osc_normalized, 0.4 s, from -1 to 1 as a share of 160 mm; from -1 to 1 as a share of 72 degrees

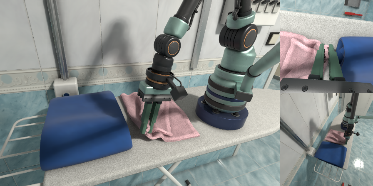R 194 268 936, 9 12 -99, 68 71 15, 9. Camera 69 610 1244, 36 -81 -47, -90 -43 5

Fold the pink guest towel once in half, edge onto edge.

[0.069, 0.023, 0.147, 0.023, -0.015, -0.018, 0.79]
